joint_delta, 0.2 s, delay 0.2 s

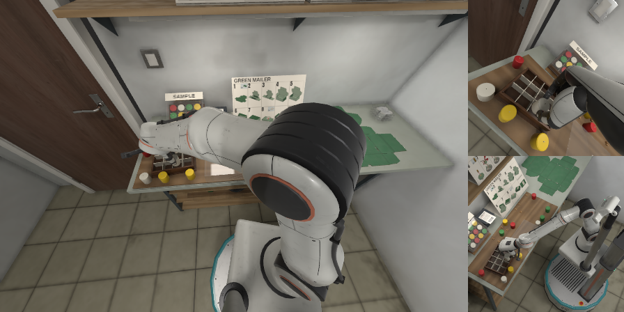R joints -64 15 108 -51 37 57, 386 526 107, 0 0 -100, 88 48 0, 19, tips 21 38 176, 21 94 178, 9 64 89, -14 60 79, -31 59 72. Torso joints 480. Camera 13 172 697, 58 10 -81, 18 -98 0

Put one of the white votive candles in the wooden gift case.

R502498503500497500485t501511498i501489498m500500500r500500500l501500500
